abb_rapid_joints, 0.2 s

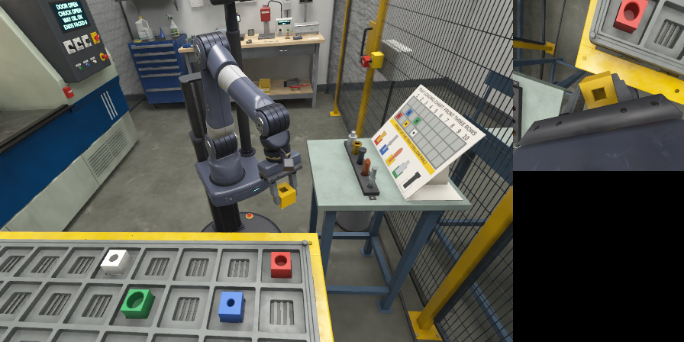R joints -5 16 88 1 64 0, 493 42 178, 21 3 -98, 9 -100 -1, 50. Torso joints 472. Base. Camera 945 -230 678, -73 31 -61, 44 89 -8
MoveAbsJ [-5.0,15.5,88.2,0.9,64.1,-0.2], vmax, fine, tool0;
g_MoveTo 49.6;
Set_torso [471.7];
Set_base [0.0,0.0,0.0];

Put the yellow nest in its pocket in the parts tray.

MoveAbsJ [2.1,16.2,88.3,0.9,63.5,-0.9], vmax, fine, tool0;
g_MoveTo 39.9;
Set_base [0.1,-0.1,0.0];
